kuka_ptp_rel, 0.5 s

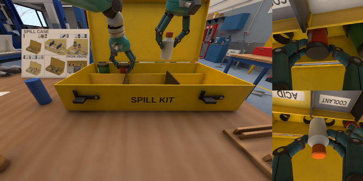R joints 85 44 -53 84 70 -91 -47, 598 -126 1049, 36 6 -93, -17 99 0, 36, tips 0 -26 145, 12 27 147, -12 26 147. L joints 95 31 -83 59 -98 64 128, 658 60 939, 36 -8 -93, 21 98 0, 43, tips 0 31 145, 12 -29 146, -12 -29 146. Torso joints 484. Base. Head 0 30. Camera 199 0 1065, 87 0 -50, 0 -100 0

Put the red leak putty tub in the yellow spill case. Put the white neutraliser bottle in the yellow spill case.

R: GRIP(20.6)
L: PTP_REL {A1 -0.92, A2 -0.53, A3 -0.41, A4 -0.23, A5 -0.66, A6 -0.99, A7 0.37}
L: GRIP(28.6)
